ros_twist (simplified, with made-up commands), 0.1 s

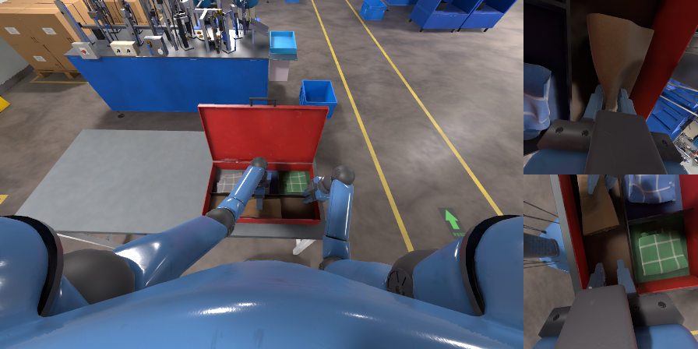R 433 -200 936, 3 41 -91, 100 -3 3, 25. L 437 9 841, -48 0 -88, -88 2 48, 29. Base. Head 0 58. Camera 100 0 1671, 53 0 -85, 0 -100 0

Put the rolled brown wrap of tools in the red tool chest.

right_twist: {linear: {x: 0.000, y: 0.000, z: 0.000}, angular: {x: 0.00, y: 0.00, z: 0.00}}
right_gripper: {position: 0.025}
left_twist: {linear: {x: 0.009, y: 0.001, z: -0.005}, angular: {x: 0.00, y: -0.05, z: 0.00}}
left_gripper: {position: 0.042}
cmd_vel: {linear: {x: 0.000, y: 0.000}, angular: {z: 0.00}}
head: {pan: 0.00, tilt: 0.00}
